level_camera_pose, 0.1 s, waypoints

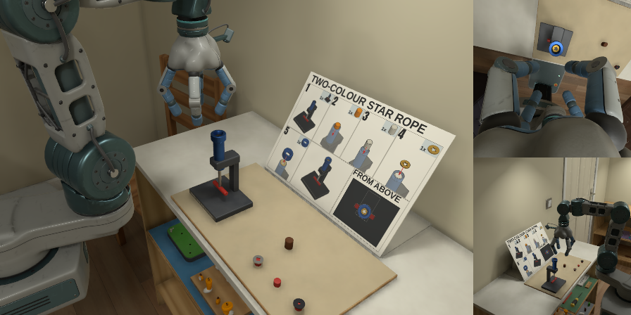R -83 372 750, 0 100 0, 4 0 -100, 70, tips 0 -44 157, 44 0 157, 0 45 157, -45 0 157. Camera 1440, 0 55 83, 100 0 0
R479593437500600500504500400070t500500500i500500500m500500500r500500500

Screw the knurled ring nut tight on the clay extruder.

done
